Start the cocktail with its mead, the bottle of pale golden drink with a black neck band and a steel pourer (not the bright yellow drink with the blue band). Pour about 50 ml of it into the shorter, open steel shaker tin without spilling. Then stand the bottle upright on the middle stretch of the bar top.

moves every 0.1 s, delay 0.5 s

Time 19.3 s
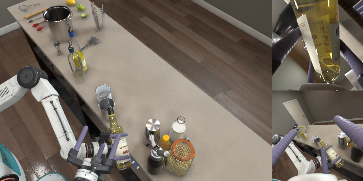C554 R467690341524507597588456481116e426758220 L484767366590534528457581539103e374710424

L494488515516499505500
L495489515516500504500
L496489515516500504500e496490491
L497491515516500505500
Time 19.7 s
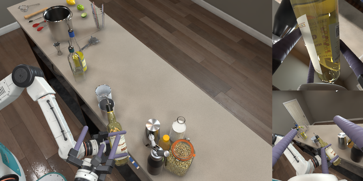C554 R467690341524507597588456481116e426758220 L482764369588534533453572551103e372704421

L499492517516500505500
L501492517515500505500
L502494517515499505500
L504495518516499504500
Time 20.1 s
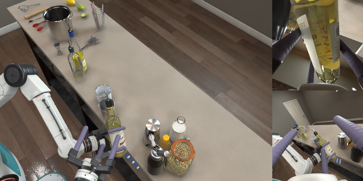C554 R467690341524507597588456481116e426758220 L480759376585530542448551569103e369695417

L506498520516500504500
L510502524515500505500
L514505527513500504500
L513510523508500502500
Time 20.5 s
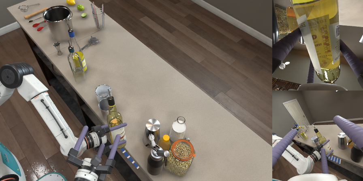C554 R467690341524507597588456481116e426758220 L481757383583526549445528579103e367691413

L509514516503500501500e511519509
L504513508e510520513
L500509504e508516509
L498504501e505510504
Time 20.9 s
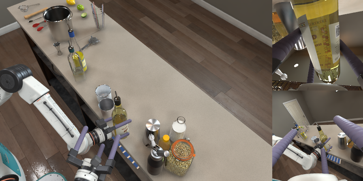C554 R467690341524507597588456481116e426759220 L486758393581519555443505582103e368690408

L498501500
hold
hold
hold
